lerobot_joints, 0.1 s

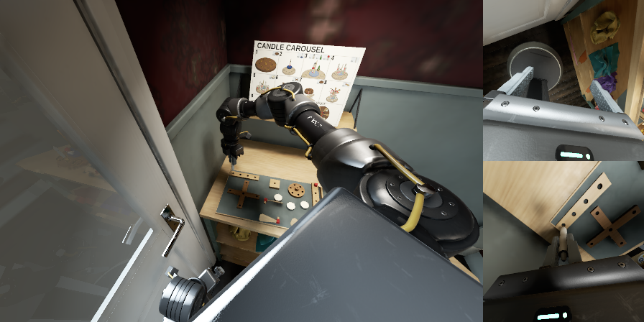R joints 84 33 -111 61 -66 7 26, 608 -382 117, 0 0 -100, -100 -7 0, 15. L joints -5 5 -55 122 0 -100 60, 253 -19 60, 13 -22 -97, 7 -97 23, 110. Torso joints 902. Base. Head -38 47. Camera 113 -50 749, 54 -42 -73, -62 -79 0
{"right_j1.pos": 84.0, "right_j2.pos": 33.5, "right_j3.pos": -111.0, "right_j4.pos": 61.4, "right_j5.pos": -66.0, "right_j6.pos": 7.0, "right_j7.pos": 26.1, "right_grip.pos": 13, "left_j1.pos": -4.9, "left_j2.pos": 4.9, "left_j3.pos": -54.8, "left_j4.pos": 121.8, "left_j5.pos": -0.3, "left_j6.pos": -100.1, "left_j7.pos": 60.3, "left_grip.pos": 100, "t1.pos": 902.5, "forward.pos": 0.0, "left.pos": 0.0, "turn_left.pos": 0.0, "pan.pos": -38.1, "tilt.pos": 46.6}

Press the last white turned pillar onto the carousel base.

{"right_j1.pos": 84.5, "right_j2.pos": 37.2, "right_j3.pos": -110.3, "right_j4.pos": 67.0, "right_j5.pos": -66.3, "right_j6.pos": 5.0, "right_j7.pos": 27.4, "right_grip.pos": 0, "left_j1.pos": -4.7, "left_j2.pos": 5.0, "left_j3.pos": -55.2, "left_j4.pos": 121.8, "left_j5.pos": -0.5, "left_j6.pos": -100.2, "left_j7.pos": 60.8, "left_grip.pos": 100, "t1.pos": 902.5, "forward.pos": -0.1, "left.pos": -0.1, "turn_left.pos": 0.0, "pan.pos": -38.1, "tilt.pos": 46.6}
